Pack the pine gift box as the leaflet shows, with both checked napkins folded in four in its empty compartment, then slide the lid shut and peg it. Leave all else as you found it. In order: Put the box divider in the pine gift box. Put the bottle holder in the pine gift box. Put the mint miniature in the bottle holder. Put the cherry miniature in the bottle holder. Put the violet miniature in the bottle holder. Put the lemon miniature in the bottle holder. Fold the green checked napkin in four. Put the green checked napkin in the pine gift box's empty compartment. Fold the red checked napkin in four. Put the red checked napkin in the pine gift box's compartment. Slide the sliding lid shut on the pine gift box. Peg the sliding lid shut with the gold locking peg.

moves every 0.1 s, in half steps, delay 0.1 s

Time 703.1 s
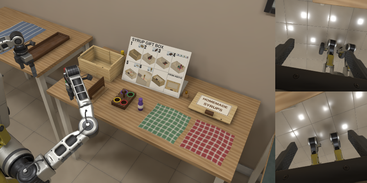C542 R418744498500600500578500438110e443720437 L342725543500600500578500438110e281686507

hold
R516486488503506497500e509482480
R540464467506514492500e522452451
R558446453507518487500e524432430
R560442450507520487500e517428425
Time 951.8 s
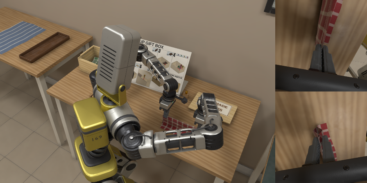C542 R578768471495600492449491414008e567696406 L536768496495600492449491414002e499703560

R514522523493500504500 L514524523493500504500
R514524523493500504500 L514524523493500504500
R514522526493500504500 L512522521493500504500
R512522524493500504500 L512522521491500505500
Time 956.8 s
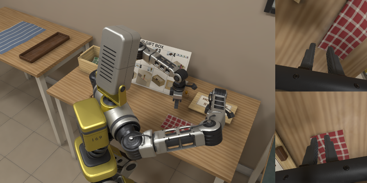C542 R593761474500600499445499416015e567694408 L552763513500600499483499401025e498699561

R494490448500504500500 L508490479499466501500
R493488449500504500500 L509490478500466500503
R493488449499506501500 L509490478500464500500
R493486449 L510492476500464500500
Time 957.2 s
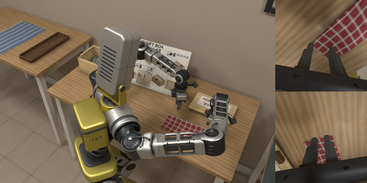C542 R591758463501600501443501418015e566692396 L554760509500600501508500400032e501698557

R493488449499504501500 L510492476500466500500
R494488450500504500500 L508490476500466500504
R494486450500506500500 L508490476500466500500e513486482
R493486449 L509492478500466500500
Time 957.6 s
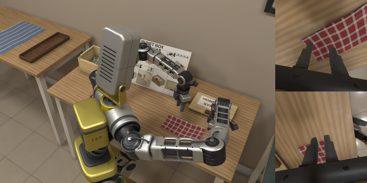C542 R590755452500600500440501420015e563691385 L556758504500600501534501406036e504697553

R491486447500504500500 L508492476499466499500
R490488446499504501500 L508492476499464499505
R491486447499506501500 L508492476500464500500
R494486448500506500500 L509492478500466500500
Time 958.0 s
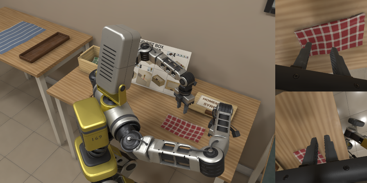C542 R588752440500600500437500422015e559691374 L558756498500600500558500418041e507694550

R495488449500504500500 L509490478500466500500
R495486449500504500500 L508490476500466500504
R493486449499504501500 L508492476500466500500e510486476
R491488450499504501500 L508492479500468500500
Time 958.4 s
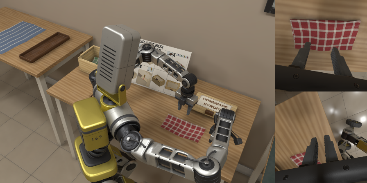C542 R587749429500600501434501425015e554692364 L559754493500600500577500436045e510693545

R494494470 L505494487500480500500
R497498489
R500500500500500500500 L500500500
hold
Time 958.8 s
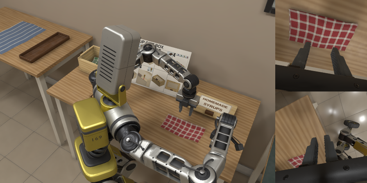C542 R586747422500600500433500426015e550694359 L560753490500600500586500449045e511691542

L500506500
L500534500
L503566500
L503580500
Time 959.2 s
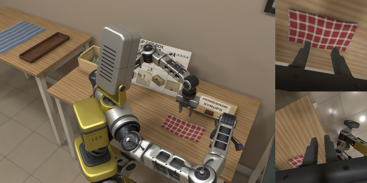C542 R586747422500600500433500426015e550694359 L560756490500600500586500449045e511693542

L501580501500498500500
L501578501e507536496
L501574501
L500556500
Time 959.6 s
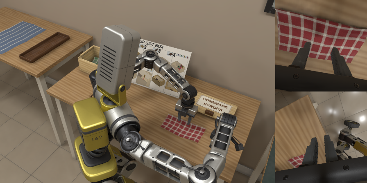C542 R586747422500600500433500426015e550694359 L561774490499600500586501450045e513702542

L500536500
L500524500
L500522500
L500514500
